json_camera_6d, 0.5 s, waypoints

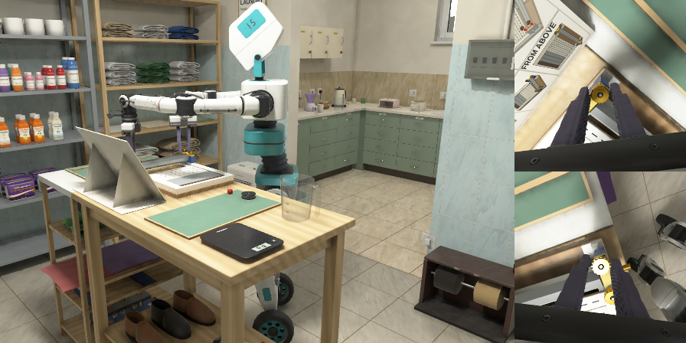R -360 -110 2162, 0 97 26, 96 -7 28, 31. L -563 -58 1970, -1 96 26, -6 -26 96, 31. Base. Camera 572, 1 -96 -26
{"right": {"position": [-0.360, -0.110, 2.162], "rotation": [-0.290, -0.249, 0.924, 0.957, -0.074, 0.280], "gripper": 0.031}, "left": {"position": [-0.563, -0.058, 1.970], "rotation": [-0.998, 0.007, -0.064, -0.063, -0.263, 0.963], "gripper": 0.031}, "base": [0.000, 0.000, 0.000]}

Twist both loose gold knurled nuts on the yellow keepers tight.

{"right": {"position": [-0.360, -0.109, 2.163], "rotation": [-0.981, -0.058, 0.185, 0.194, -0.258, 0.947], "gripper": 0.031}, "left": {"position": [-0.563, -0.059, 1.970], "rotation": [-0.435, 0.232, -0.870, -0.900, -0.120, 0.418], "gripper": 0.031}, "base": [0.000, 0.000, 0.000]}
